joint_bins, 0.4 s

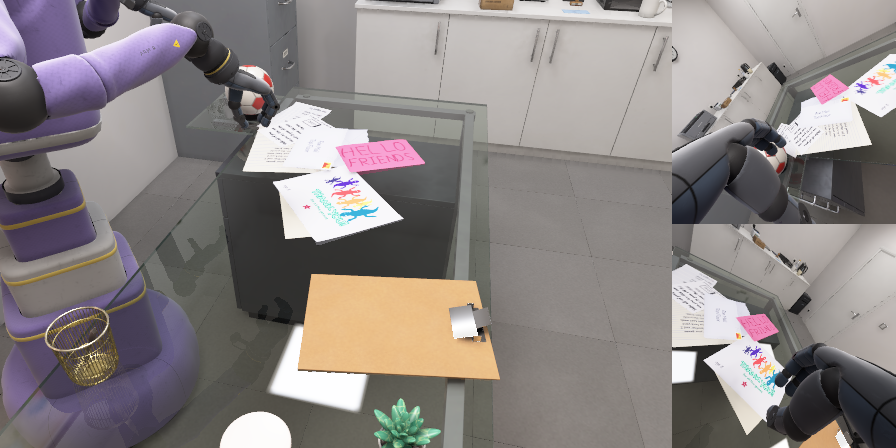R joints -6 65 2 119 47 -64 30, 417 -430 253, -1 0 -100, 100 -4 -1, 23, tips 17 23 105, 26 61 106, 7 61 106. L joints 43 4 -62 117 5 -115 64, 391 -13 289, 0 0 -100, -100 0 0, 83, tips 17 11 104, 26 -92 107, 7 -92 107. Torso joints 446. Camera 83 -1277 656, 43 69 -59, 85 -52 0

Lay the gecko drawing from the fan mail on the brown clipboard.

228 95 85 63 134 97 84 64 128 129 128 128 128 128 128 128 128 139 152 115 150 150 126 151 255 128 128 128 128 128 128 128 128 128 128
